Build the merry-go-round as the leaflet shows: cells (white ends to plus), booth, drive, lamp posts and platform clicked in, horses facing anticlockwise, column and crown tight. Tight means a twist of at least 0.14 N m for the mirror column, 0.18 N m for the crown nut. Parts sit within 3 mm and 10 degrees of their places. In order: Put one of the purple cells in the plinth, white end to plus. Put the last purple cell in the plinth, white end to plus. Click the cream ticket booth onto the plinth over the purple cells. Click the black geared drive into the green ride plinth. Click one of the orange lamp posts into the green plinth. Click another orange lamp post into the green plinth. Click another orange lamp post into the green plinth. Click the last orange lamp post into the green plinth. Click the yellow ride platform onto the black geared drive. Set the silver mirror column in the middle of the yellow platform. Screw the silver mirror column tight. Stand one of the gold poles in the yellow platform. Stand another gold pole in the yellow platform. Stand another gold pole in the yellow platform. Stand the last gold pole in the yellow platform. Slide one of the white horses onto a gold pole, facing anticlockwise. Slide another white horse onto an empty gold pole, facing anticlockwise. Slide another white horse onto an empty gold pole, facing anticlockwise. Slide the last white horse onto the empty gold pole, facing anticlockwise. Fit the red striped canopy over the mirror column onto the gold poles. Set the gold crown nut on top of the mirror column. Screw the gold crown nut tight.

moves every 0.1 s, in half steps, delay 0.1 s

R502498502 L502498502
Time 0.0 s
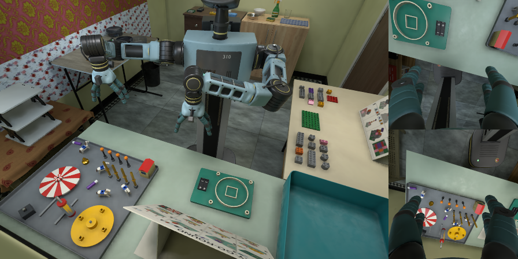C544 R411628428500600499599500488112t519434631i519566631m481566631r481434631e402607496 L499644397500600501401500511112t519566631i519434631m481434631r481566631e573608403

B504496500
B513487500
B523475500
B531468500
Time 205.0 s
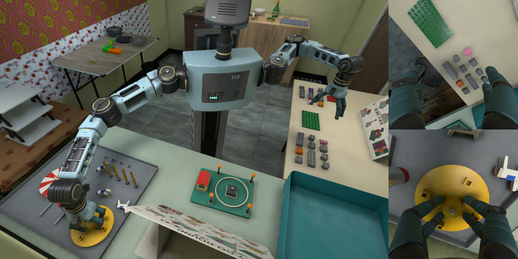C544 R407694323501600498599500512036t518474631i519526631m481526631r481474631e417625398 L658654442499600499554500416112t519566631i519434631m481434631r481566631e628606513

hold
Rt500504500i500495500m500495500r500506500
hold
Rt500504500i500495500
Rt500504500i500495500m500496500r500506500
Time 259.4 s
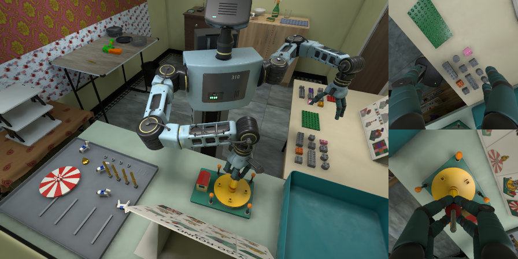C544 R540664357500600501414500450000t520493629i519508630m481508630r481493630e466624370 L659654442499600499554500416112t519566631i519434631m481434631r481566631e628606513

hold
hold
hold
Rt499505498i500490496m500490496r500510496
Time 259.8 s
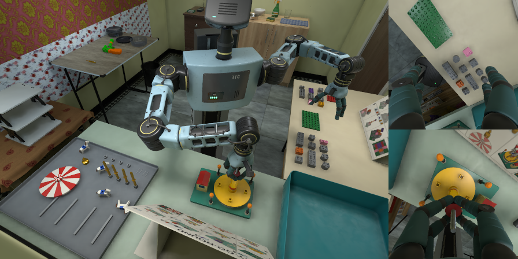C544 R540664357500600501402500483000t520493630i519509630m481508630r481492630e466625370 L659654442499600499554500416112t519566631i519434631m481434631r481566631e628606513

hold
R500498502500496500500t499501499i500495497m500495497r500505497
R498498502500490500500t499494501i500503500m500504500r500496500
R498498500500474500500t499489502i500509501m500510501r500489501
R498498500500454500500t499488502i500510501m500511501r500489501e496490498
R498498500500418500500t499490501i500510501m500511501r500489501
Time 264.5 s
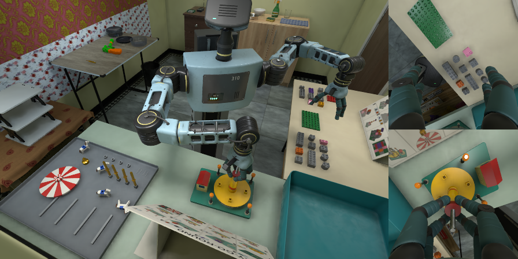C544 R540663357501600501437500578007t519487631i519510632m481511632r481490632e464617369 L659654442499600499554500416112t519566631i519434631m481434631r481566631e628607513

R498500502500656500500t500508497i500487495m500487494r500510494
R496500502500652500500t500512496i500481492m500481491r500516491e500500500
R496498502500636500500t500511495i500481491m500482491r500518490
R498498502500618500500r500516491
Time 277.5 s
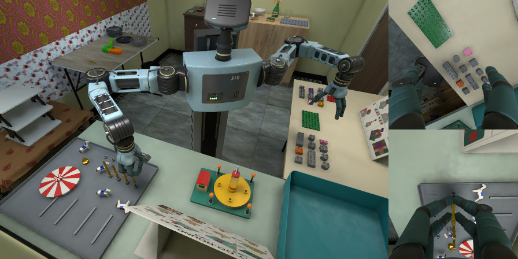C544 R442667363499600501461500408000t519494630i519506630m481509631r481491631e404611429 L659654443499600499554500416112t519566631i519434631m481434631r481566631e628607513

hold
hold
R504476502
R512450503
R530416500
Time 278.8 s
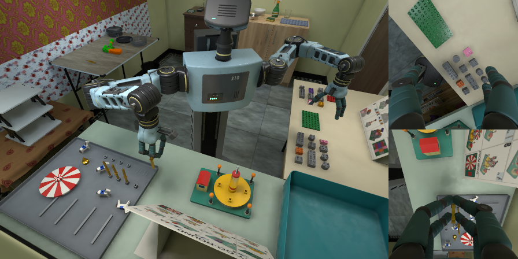C544 R471635360499600501462500407000t519494630i519506630m481509631r481491631e414610401 L659654442499600499554500416112t519566631i519434631m481434631r481566631e628607513

R631450485500496500500e579452402
R635454484500496500500e586432416
R637458484500496498500e591416431
R637464484500496498500e596420441
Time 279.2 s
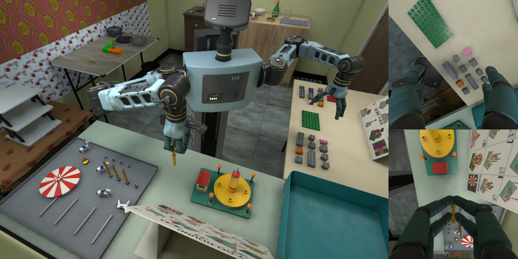C544 R490628358499600501464501407000t519494630i519506630m481509631r481491631e424604389 L659654442499600499554500416112t519566631i519434631m481434631r481566631e628607513

R635470486498496498500e602434447
R635478486498496498500
R635484486498496498500
R639488486498496498500
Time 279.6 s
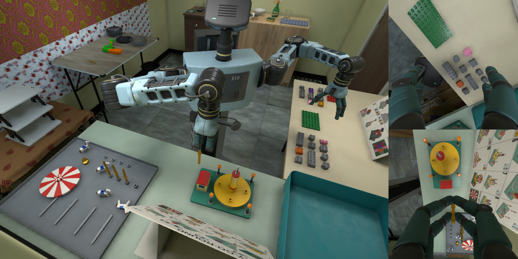C544 R512623356498600502466501406000t519494630i519506630m481509631r481491631e441592380 L659654442499600499554500416112t519566631i519434631m481434631r481566631e628607513

R643492486
R645492486498496496500
R640496488e631484487
R618504490498496496500e612490496
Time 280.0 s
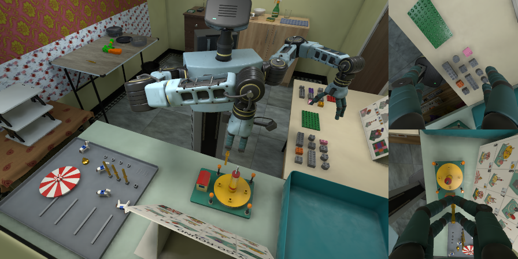C544 R535622354498600502468501405000t519494630i519506630m481509631r481491631e462589374 L659654442499600499554500416112t519566631i519434631m481434631r481566631e628607513

R594522491
R572558493
R558592496
R546618497
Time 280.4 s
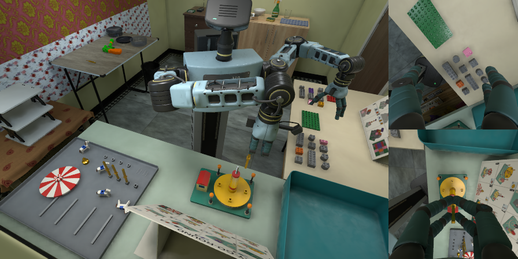C544 R552628352499600501469501405000t519494630i519506630m481509631r481491631e480590373 L659654443499600499554500416112t519566631i519434631m481434631r481566631e628607513

R536630497
R524634498
R512632499
R504612500
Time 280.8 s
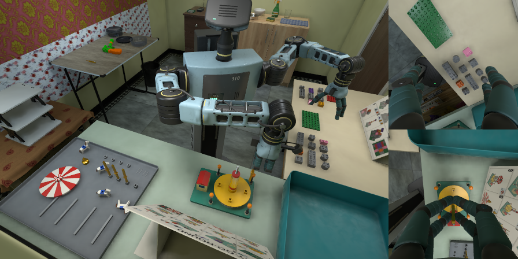C544 R557647352499600501469501405000t519494630i519506630m481509631r481491631e483597371 L659654442499600499554500416112t519566631i519434631m481434631r481566631e628607513

R498584500
R496550500
hold
R496510502
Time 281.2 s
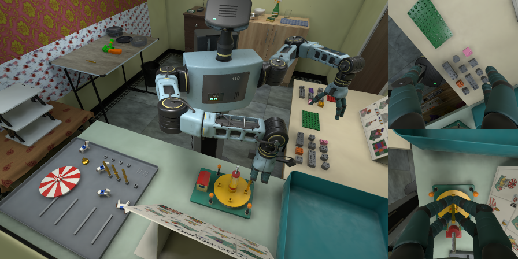C544 R558660352499600501469501405000t519494630i519506630m481509631r481491631e483605370 L659654442499600499554500416112t519566631i519434631m481434631r481566631e628607513

hold
hold
hold
hold
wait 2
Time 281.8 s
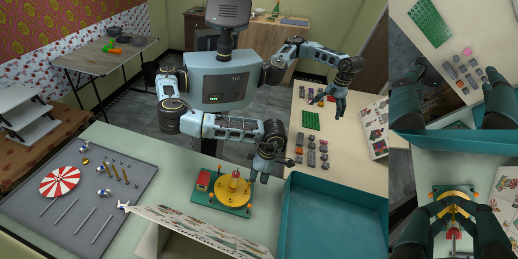C544 R557661352500600501469501405000t519494630i519506630m481509631r481491631e483605370 L659654442499600499554500416112t519566631i519434631m481434631r481566631e628607513

R496498502
hold
hold
R496498502
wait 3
R498502502502500502500
R498504502
hold
R498502502500500502500
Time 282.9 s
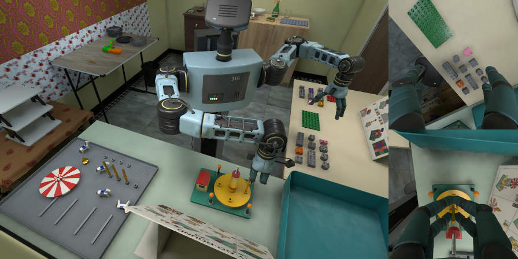C544 R557661352499600501469501405000t519494630i519506630m481509631r481491631e483606370 L659654442499600499554500416112t519566631i519434631m481434631r481566631e628607513

hold
hold
hold
R496502500
R498504500498500500500
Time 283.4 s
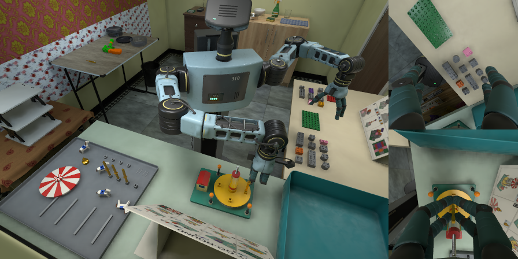C544 R557661352498600502469501405000t519494630i519506630m481509631r481491631e483606370 L659654442499600499554500416112t519566631i519434631m481434631r481566631e628607513

hold
hold
hold
hold
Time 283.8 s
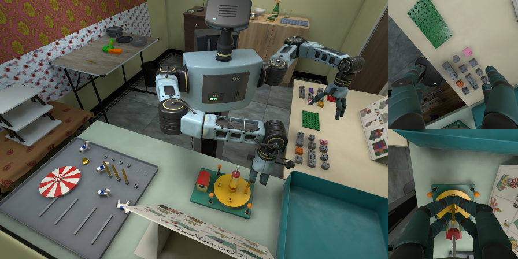C544 R557662352498600501469500405000t519494630i519506630m481509631r481491631e483606370 L659654442499600499554500416112t519566631i519434631m481434631r481566631e628607513

hold
hold
R498496502
hold
R498498504500498498500
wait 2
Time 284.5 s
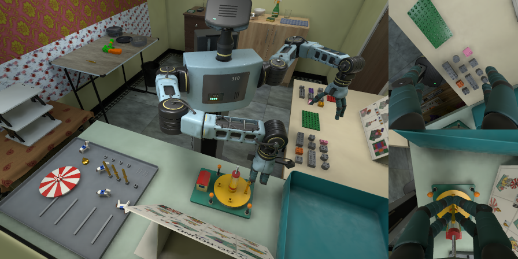C544 R557662352498600501470500405000t519494630i519506630m481509631r481491631e483606370 L659654442499600499554500416112t519566631i519434631m481434631r481566631e628607513

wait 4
R498500500
R498502500502500500500
R498504498
R498504500
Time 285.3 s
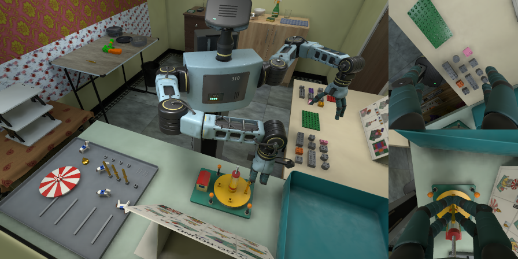C544 R557662352499600501470501405000t519494630i519506630m481509631r481491631e483606370 L659654442499600499554500416112t519566631i519434631m481434631r481566631e628607513

R498506500
R498508500
R498510500
R496510500
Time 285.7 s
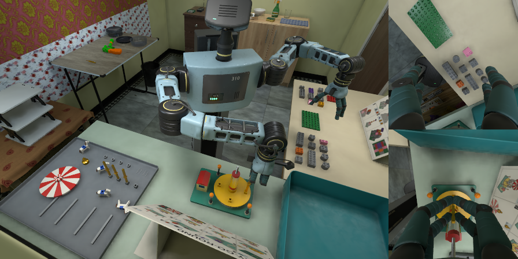C544 R557663352499600502470501405000t519494630i519506630m481509631r481491631e483607370 L659654442499600499554500416112t519566631i519434631m481434631r481566631e628607513

R496510502502500500500
R496510502
R496512502
R498510502
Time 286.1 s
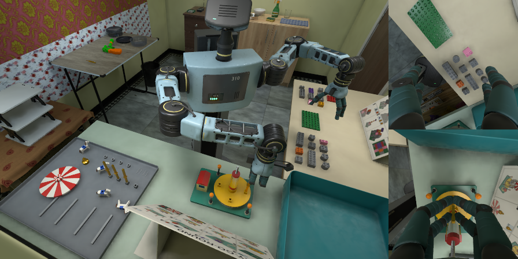C544 R557665352499600503470502405000t519494630i519506630m481509631r481491631e483608370 L659654442499600499554500416112t519566631i519434631m481434631r481566631e628607513

hold
R498498502
hold
hold
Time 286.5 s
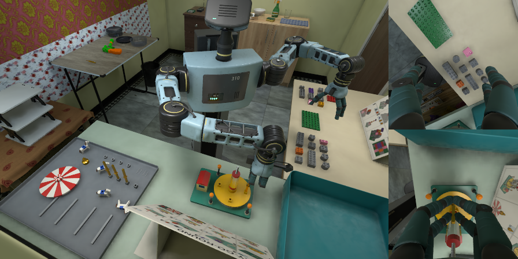C544 R557666352498600503470502405000t519494630i519506630m481509631r481491631e483608370 L659654443499600499554500416112t519566631i519434631m481434631r481566631e628607513

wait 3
Rm500486493
Rt500503498i500493496m500490495r500510495
Rt500495500i500503499m500500498r500500498
Rt500489501i500511501m500508500r500492500
Rt500489501i500512501m500509500r500491500
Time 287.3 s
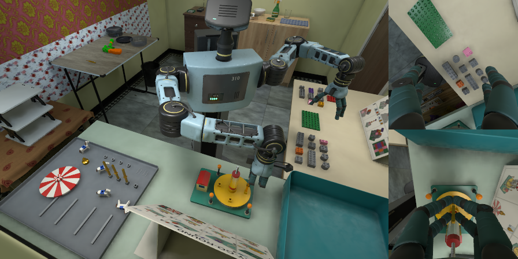C544 R557666352498600503470502405000t519492630i519507629m481510630r481490631e483608370 L659654442499600499554500416112t519566631i519434631m481434631r481566631e628607513

Ri500510502m500509501r500491501
Ri500505501m500504501r500496501
Rm500501500r500499500
hold
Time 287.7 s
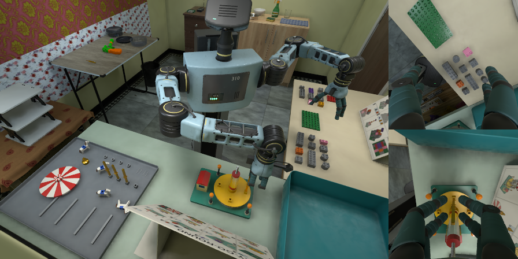C544 R557666352498600503470502405019t519482631i519517631m481518631r481482631e483608370 L659654442499600499554500416112t519566631i519434631m481434631r481566631e628607513

hold
hold
hold
hold
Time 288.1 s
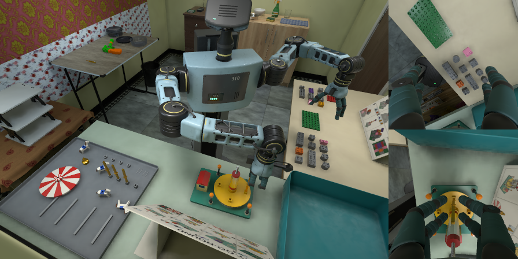C544 R557666352498600503470502405020t519482631i519518631m481518631r481482631e483608370 L659654442499600499554500416112t519566631i519434631m481434631r481566631e628607513

hold
R498472500
R494444502
R480410505500496500500
